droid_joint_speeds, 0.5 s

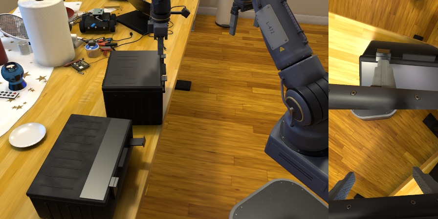R joints -32 40 14 75 -24 81 51, 442 60 291, 0 0 -100, 0 100 0, 110. L joints -15 52 -45 57 15 75 39, 608 305 194, 0 0 -100, -84 54 0, 0. Torso joints 480. Camera -200 841 728, 63 -43 -64, -56 -83 1

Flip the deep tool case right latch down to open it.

[0.00, 0.00, 0.00, 0.00, 0.00, 0.00, 0.00, 0.00, -0.12, -0.04, -0.01, 0.21, -0.02, -0.13, 0.05, 1.00, 0.000]
